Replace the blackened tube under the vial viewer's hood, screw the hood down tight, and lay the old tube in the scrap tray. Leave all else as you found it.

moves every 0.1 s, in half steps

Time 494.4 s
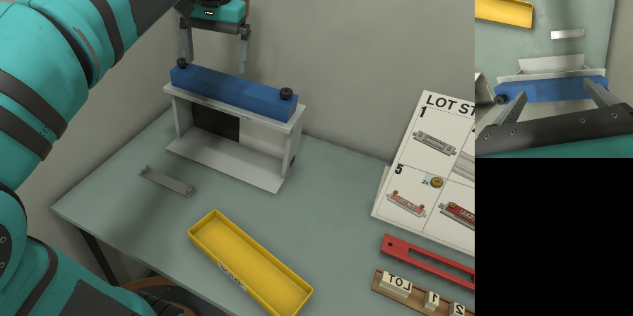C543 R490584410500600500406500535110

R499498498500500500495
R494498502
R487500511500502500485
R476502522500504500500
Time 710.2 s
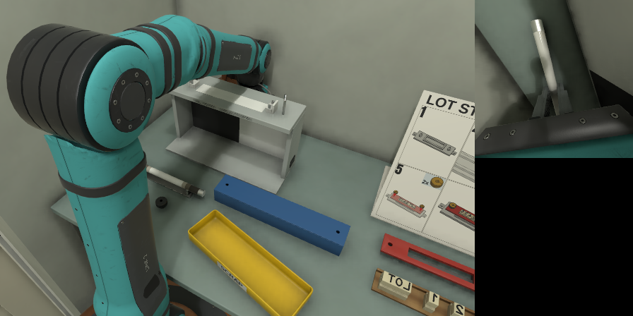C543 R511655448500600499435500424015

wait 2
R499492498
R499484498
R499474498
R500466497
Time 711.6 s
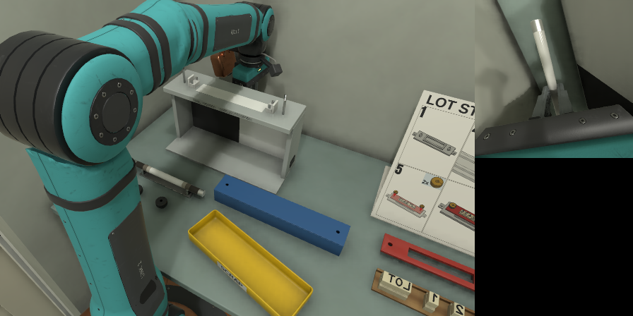C543 R511632448500600500443500418015

R499422498500490500500
R499424498500492500500
R499422498500494500500
R499422498500494500500
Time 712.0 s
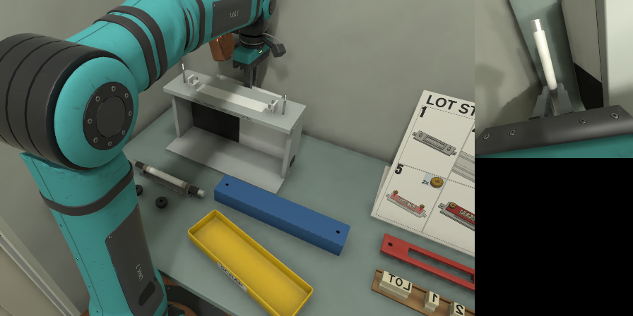C543 R511620448500600500447500415015

R499424498
R499424498500496500500
R499424498
R499424498500496500500
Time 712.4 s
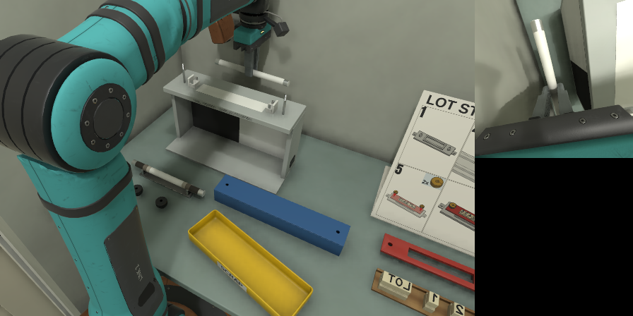C543 R511607448500600500449500414015

R499424498
R499426498500496500500
R496430493
R493436488500496500500
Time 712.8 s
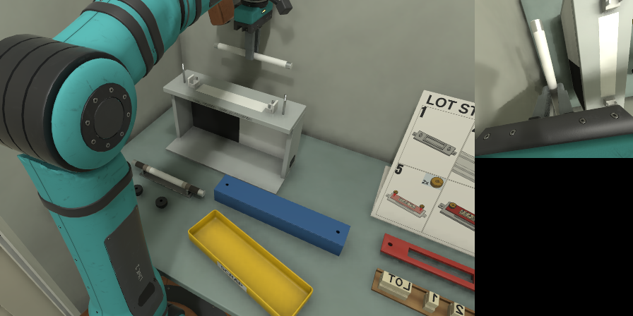C543 R511596448500600500451500413015

R487450473
R481468458
R476482445
R472492436
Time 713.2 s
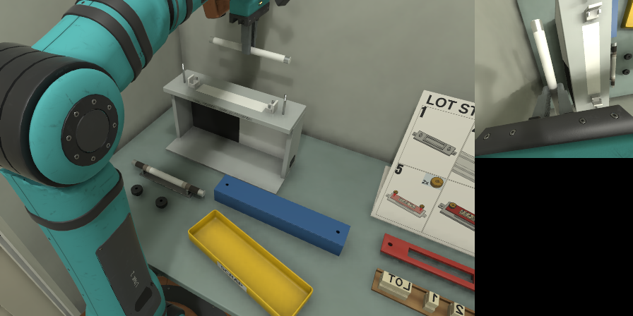C543 R508591441500600500452500412015

R471494431
R470496430
R470498430
R469498431
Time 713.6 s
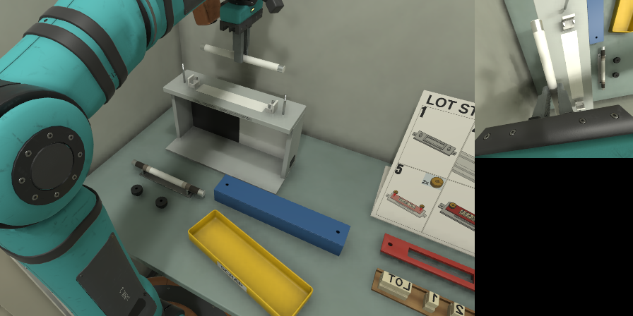C543 R503590430500600500452500412015

R470500432
R470502437
R477510449
R483520466
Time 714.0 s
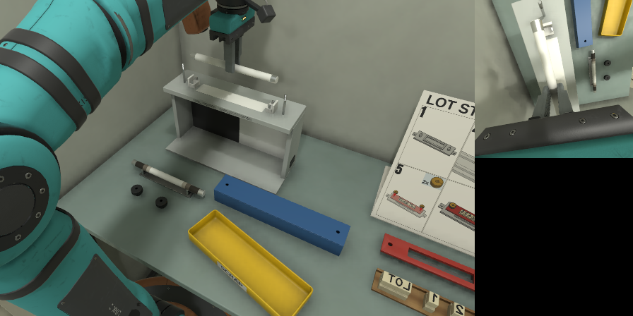C543 R498591420501600500452501412015

R491528480
R496532489
R499528494
R498522496
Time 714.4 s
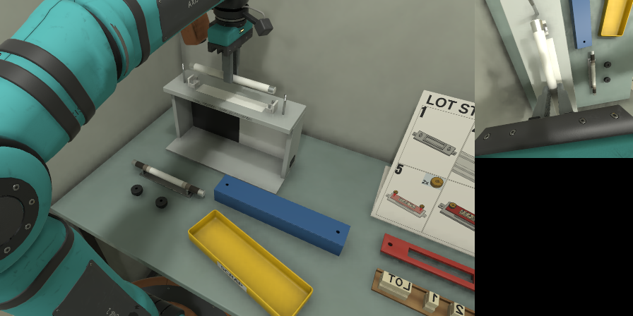C543 R498597419500600500452500412015

hold
R498504496
hold
hold
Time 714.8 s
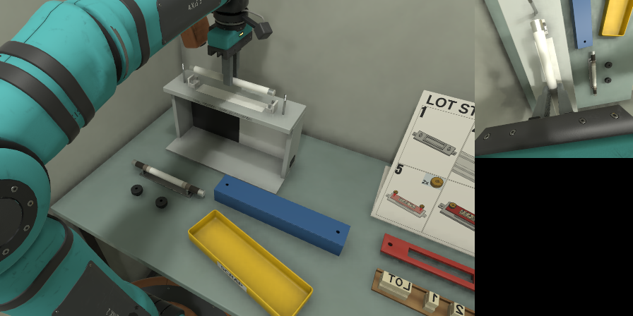C543 R498598419500600500452500412015

hold
R499500498
R499504498
R502506499
R502508499
R502508499500498500500
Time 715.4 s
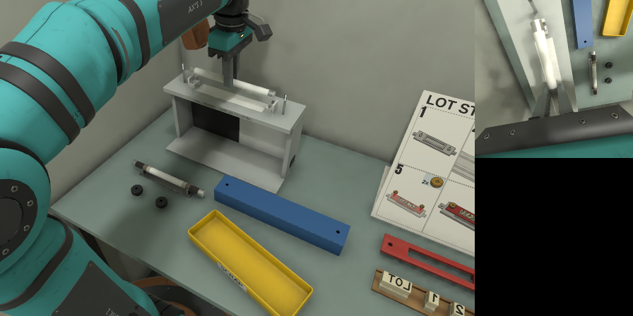C543 R498599419500600500452500412015

R501506497
hold
hold
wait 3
R499500498
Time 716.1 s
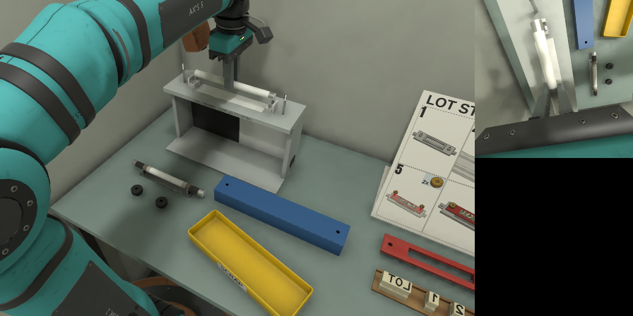C543 R498600419500600500452500412015

R499502498
R499504498
hold
R498504496
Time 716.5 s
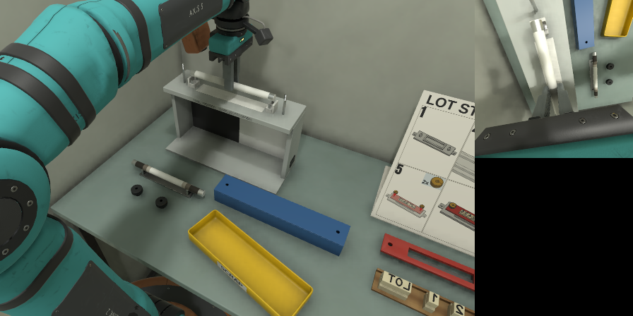C543 R498601419500600500452500412015

R498504496
R499504498
R499504498
hold
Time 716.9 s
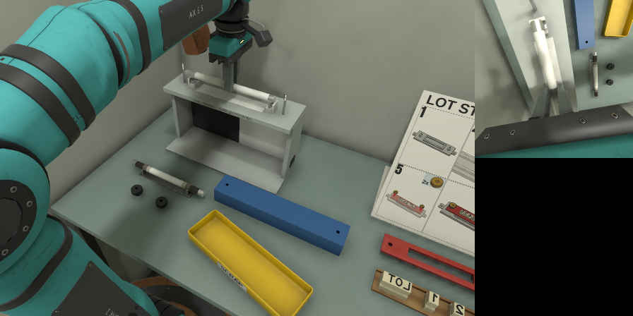C543 R498602419500600500452500412015

R499504498
R499504498
R499504498
R499504498
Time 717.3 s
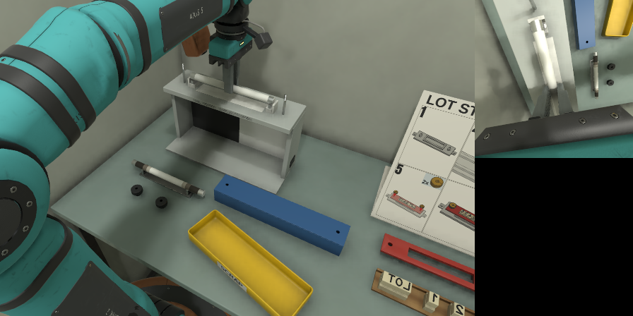C543 R498603419500600500452500412015

hold
R499502498
R499504498
R499504498
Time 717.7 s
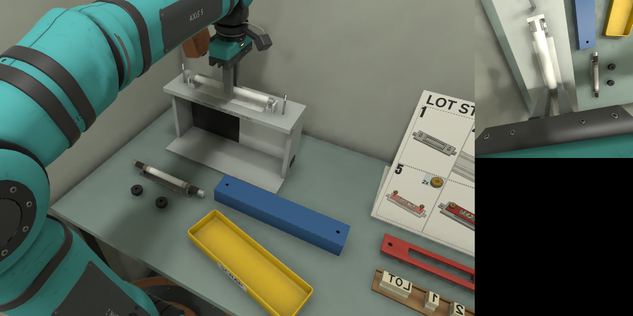C543 R498604418500600500452500412015

R499504498
R499502498
R499504498
hold
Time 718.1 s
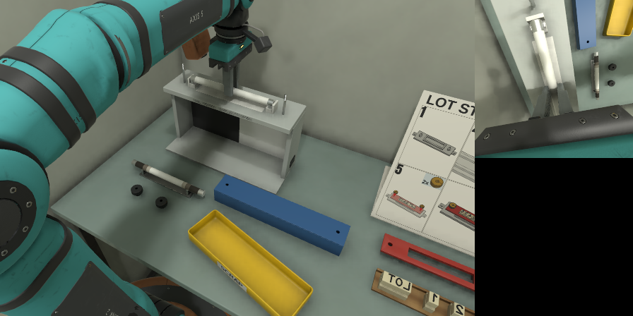C543 R498605419500600500452500412015

R499502498
R499504498
hold
R499498498
hold
hold
hold
hold
hold
hold
R497500499
hold
R499502498
hold
R499504498
hold
hold
hold
hold
hold
R499502498
R499500498
hold
R499498498
hold
R499496498
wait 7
R499496498500500500490
R499498498500500500525
hold
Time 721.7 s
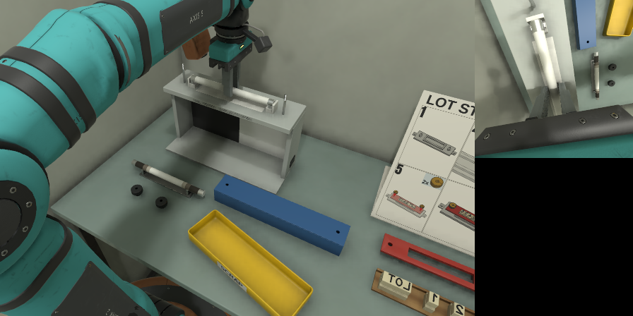C543 R498605418500600500452500412032

hold
hold
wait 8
R499494498
R499488498
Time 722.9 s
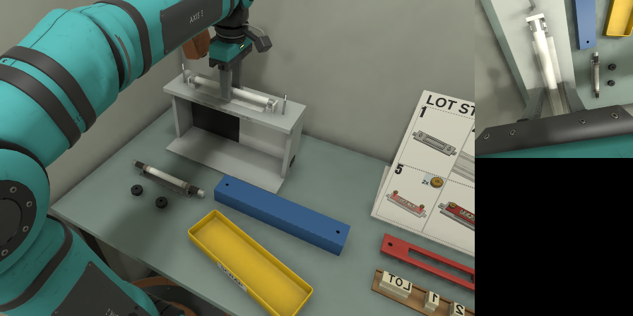C543 R498604419500600500452500412040

R499480498
R497474499500500500503
R497466499
R497462499500502500504
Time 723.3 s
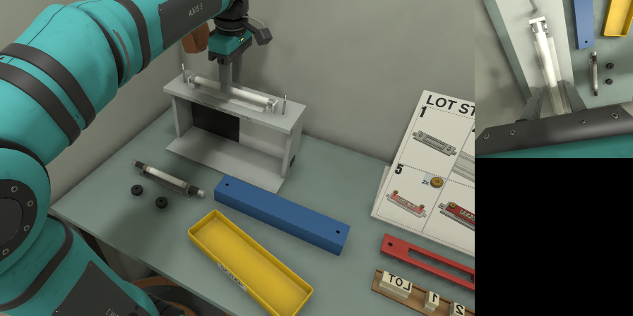C543 R498600419500600500452500412044

R499460498
R499464498
R499472498
R499480498
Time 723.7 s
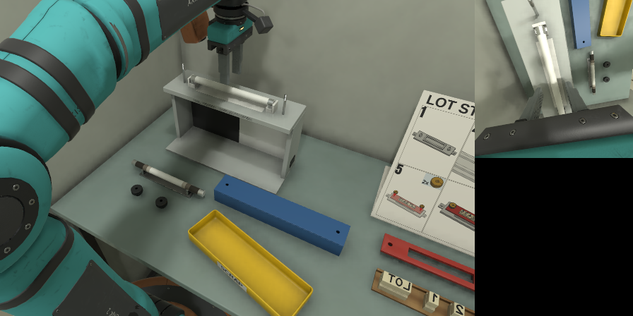C543 R498595419500600500452500412044

R500486500
hold
hold
hold
R499496489500500500503
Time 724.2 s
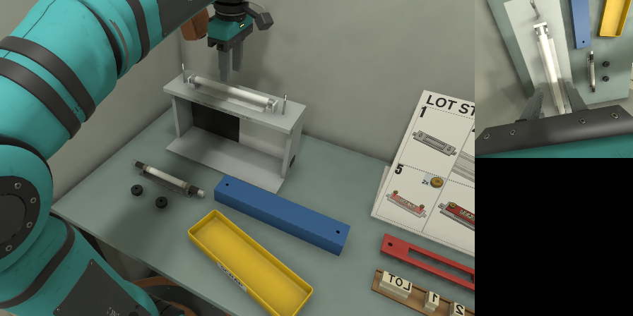C543 R498594419500600500452500412044

R496492480500500500506
R495488466
R496486456500500500504
R500488443
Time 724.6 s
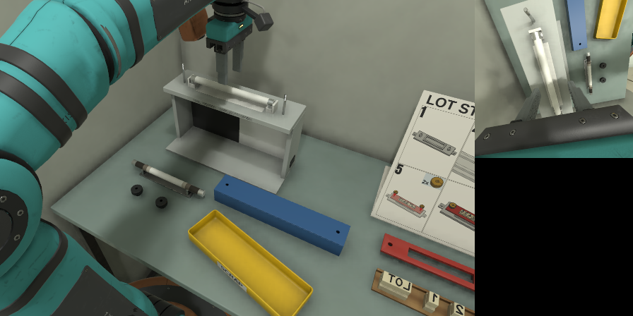C543 R497592415500600500452500412054

R503492430500500500505
R506496415
R509500404500500500506
R512502397
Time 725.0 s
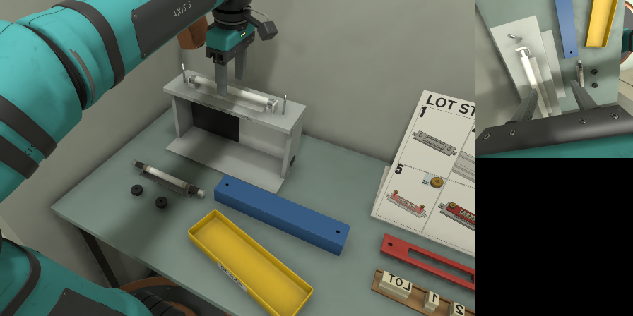C543 R498592402500600500452500412065

R513504395500500500505
R514506397
R518512399
R527530417
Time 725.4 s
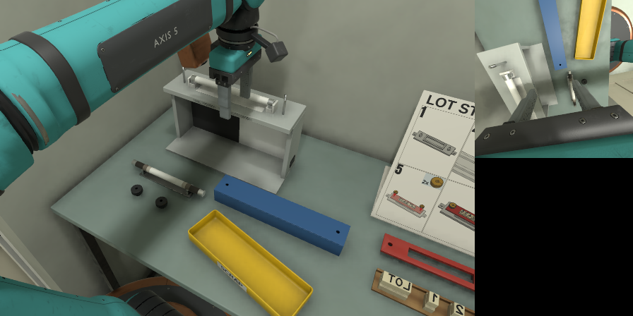C543 R501593385500600501452500412070

R537550434
R546566452
R551578460
R551584465
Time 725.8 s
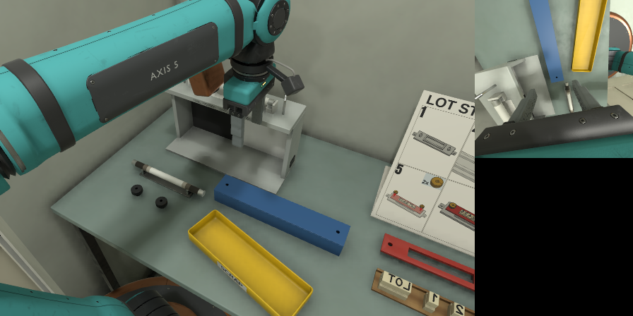C543 R507603376500600501452500412070

R552586467499500498503
R552586469
R551586472
R543590479
